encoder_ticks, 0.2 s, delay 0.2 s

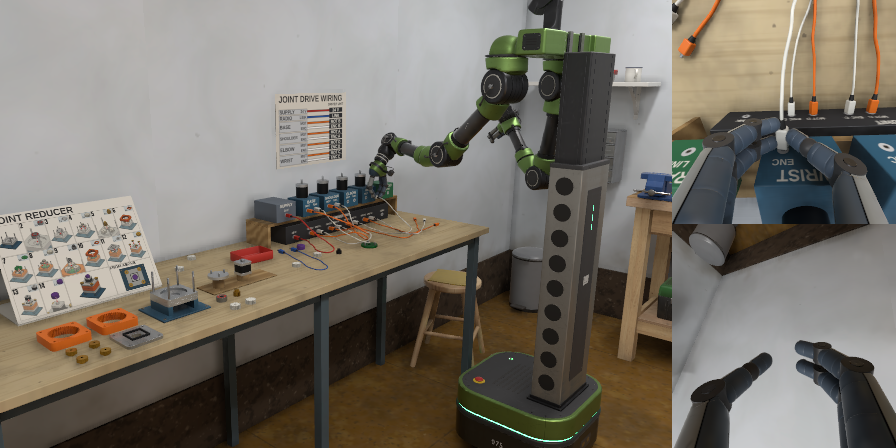R joints 23 3 138 -46 -80 -97, 490 -495 1170, 69 -41 -59, 34 91 -23, 25, tips 0 -21 145, 12 20 146, -12 20 146. L joints -14 41 57 -41 -97 -86, 707 137 948, 9 -1 -100, 11 99 0, 6, tips 0 10 143, 12 -13 145, -12 -13 147. Torso joints 678. Base. Camera -945 2137 1443, 67 -71 -24, -73 -69 0
2307,2079,3615,1523,1136,943,25,0,-21,145,12,20,146,-12,20,146,1887,2511,2699,1584,944,1071,6,0,10,143,12,-13,145,-12,-13,147,678,0,0,2048

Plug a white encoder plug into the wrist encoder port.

2305,2081,3611,1522,1136,944,24,0,-21,145,12,20,147,-12,20,146,1889,2526,2673,1585,960,1082,0,0,0,138,12,-3,141,-12,-1,142,678,0,0,2048
